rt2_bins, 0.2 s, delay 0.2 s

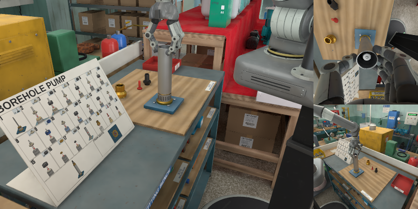R 482 148 273, -4 -1 -100, -92 -39 4, 54, tips 0 -36 176, 30 27 177, 0 41 178, -30 28 178. Base. Camera -238 860 546, 65 -60 -47, -68 -73 0

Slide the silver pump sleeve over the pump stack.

0 128 128 128 128 128 128 157 128 124 128 128 131 128 128 133 128 128 131 128 128 128 128
